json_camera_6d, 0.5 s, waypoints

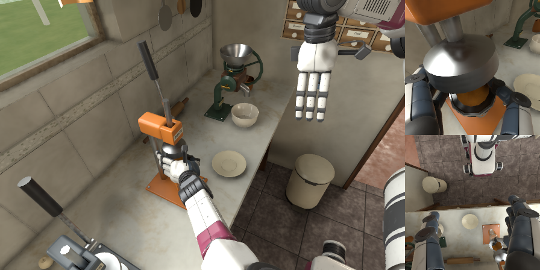R 284 -93 577, 23 77 59, -48 62 -62, 126, tips 0 -75 145, 23 74 147, 0 74 147, -23 74 147. L -86 82 815, -30 -32 90, 95 -5 30, 73, tips 0 35 143, 23 -71 147, 0 -56 147, -23 -40 150. Camera 804, -5 -72 -69
{"right": {"position": [0.284, -0.093, 0.577], "rotation": [0.845, 0.137, -0.517, -0.480, 0.619, -0.621], "gripper": 0.126, "thumb": [0.000, -0.075, 0.145], "index": [0.023, 0.074, 0.147], "middle": [0.000, 0.074, 0.147], "ring": [-0.023, 0.074, 0.147]}, "left": {"position": [-0.086, 0.082, 0.815], "rotation": [0.056, -0.945, -0.323, 0.953, -0.046, 0.299], "gripper": 0.073, "thumb": [0.000, 0.035, 0.143], "index": [0.023, -0.071, 0.147], "middle": [0.000, -0.056, 0.147], "ring": [-0.023, -0.040, 0.150]}}

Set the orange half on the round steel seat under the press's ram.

{"right": {"position": [0.284, -0.093, 0.577], "rotation": [0.845, 0.137, -0.517, -0.481, 0.619, -0.621], "gripper": 0.126, "thumb": [0.000, -0.075, 0.145], "index": [0.023, 0.074, 0.147], "middle": [0.000, 0.074, 0.147], "ring": [-0.023, 0.074, 0.147]}, "left": {"position": [-0.087, 0.085, 0.819], "rotation": [0.056, -0.944, -0.324, 0.953, -0.047, 0.300], "gripper": 0.088, "thumb": [0.000, 0.053, 0.143], "index": [0.023, -0.074, 0.146], "middle": [0.000, -0.056, 0.147], "ring": [-0.023, -0.054, 0.149]}}
